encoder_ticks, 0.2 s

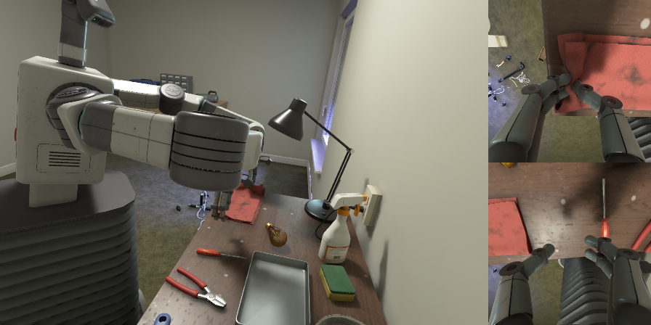R joints 115 72 -116 122 -93 77 8, 417 -275 864, 0 0 -100, -75 -67 0, 45, tips 0 -32 145, 12 30 147, -12 31 147. L joints 99 -7 -124 31 -60 72 -103, 686 -40 806, -1 -1 -100, -73 -69 1, 0, tips 0 11 146, 12 -5 147, -12 -6 148. Torso joints 205. Camera 49 -885 1297, 54 77 -35, 83 -54 9
3358,2862,725,3437,991,2925,2140,45,0,-32,145,12,30,147,-12,31,147,3176,1971,637,2398,1366,2872,871,0,0,11,146,12,-5,147,-12,-6,148,205

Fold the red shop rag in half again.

3358,2862,725,3436,991,2925,2140,45,0,-33,145,12,30,147,-12,31,147,3186,1974,639,2406,1365,2878,875,0,0,-20,127,12,18,133,-12,20,133,205
